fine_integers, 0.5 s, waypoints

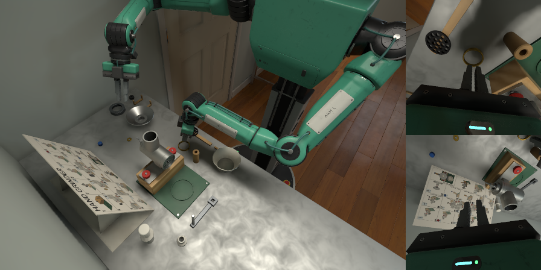R 581 -398 303, 40 22 -89, -59 81 -6, 13. L 440 -236 69, 12 -17 -98, 84 54 1, 7. Base. Camera 890 218 864, -50 -39 -77, -63 77 2
58074,-39757,30349,-8458,25377,1167,1321,44018,-23634,6943,14180,25840,-1395,666,0,0,0

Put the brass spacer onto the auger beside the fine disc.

58078,-39607,30387,-8466,25379,1162,1321,43913,-23824,5611,14753,25575,-1577,833,-2,-2,-4
